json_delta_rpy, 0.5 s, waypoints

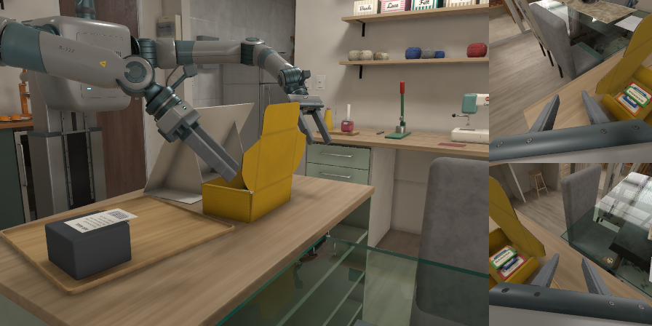R 805 -244 167, 59 37 -72, 49 -87 -5, 57. L 811 239 167, 58 -39 -71, -51 -86 5, 56. Base. Camera 1233 -872 345, -52 83 -21, 85 53 0

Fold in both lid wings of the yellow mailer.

{"right": {"position": {"x": 8.9, "y": 28.5, "z": -1.5}, "rotation": {"roll": 0.0, "pitch": 0.0, "yaw": -0.2}}, "left": {"position": {"x": 7.4, "y": -27.8, "z": -1.5}, "rotation": {"roll": -0.1, "pitch": 0.1, "yaw": 0.0}}, "base": {"forward": -0.1, "left": 0.0, "turn_left": 0.0}}
